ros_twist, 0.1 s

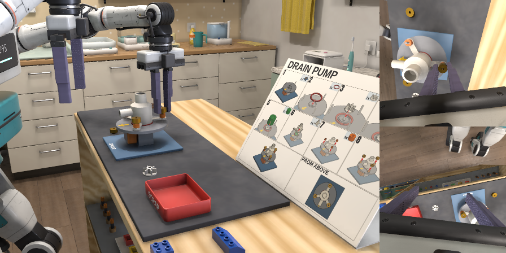R 384 -215 218, 0 0 -100, 0 100 0, 128. L 580 -19 116, 0 0 -100, 81 58 0, 23. Camera 613 -1081 416, 4 95 -32, 100 -4 0

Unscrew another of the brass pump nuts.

right_twist: {linear: {x: 0.000, y: 0.000, z: 0.000}, angular: {x: 0.00, y: 0.00, z: 0.00}}
right_gripper: {position: 0.128}
left_twist: {linear: {x: 0.000, y: 0.000, z: 0.000}, angular: {x: 0.00, y: 0.00, z: 0.00}}
left_gripper: {position: 0.038}
